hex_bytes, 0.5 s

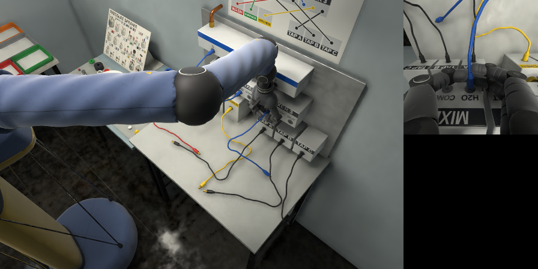R 206 946 793, 11 99 9, -66 1 75, 6, tips 0 -17 158, 15 8 159, -15 16 160. Base. Camera 1961, -5 80 60, 100 6 0

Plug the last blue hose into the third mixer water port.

7CC801803800800800FFF8008008008007F17FA800800800800800800
